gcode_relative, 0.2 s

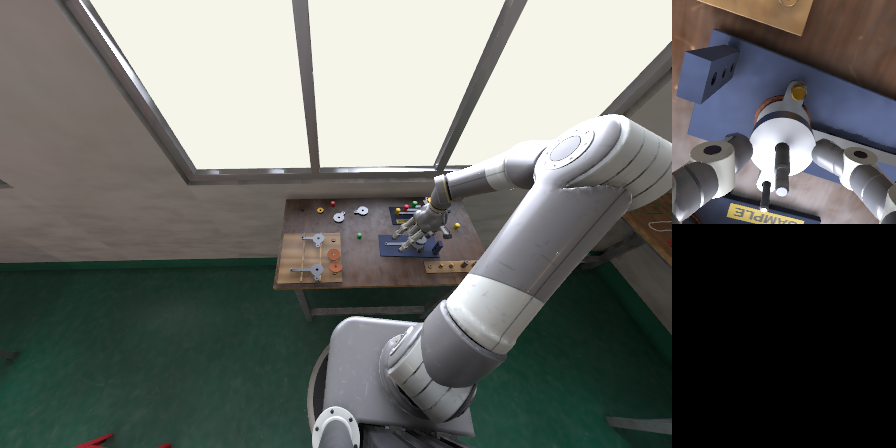R 543 -129 831, 1 0 -100, -37 93 0, 43, tips 0 -35 175, 30 99 175, 0 31 177, -30 100 175. Base. Camera 13 164 1595, 59 6 -81, 10 -100 0

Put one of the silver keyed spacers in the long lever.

G91 G1 X0.0 Y0.1 Z-11.2 A0.0 B0.0 C0.0 S28.3
